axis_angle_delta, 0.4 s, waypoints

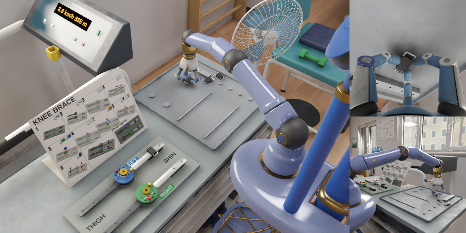R 671 -192 18, 0 0 -100, 100 -1 0, 29, tips 0 -25 133, 18 11 132, -18 11 131. Base. Camera -133 875 1138, 44 -53 -72, -76 -65 1

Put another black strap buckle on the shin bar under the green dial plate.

position: -1.9 2.7 4.6; rotation: 0.13 0.06 -0.99 2.3; gripper: 1.4; thumb: 0.0 0.5 -0.2; index: -0.1 -0.5 -0.2; middle: 0.0 -0.5 -0.1
base: 0.0 0.0 0.0
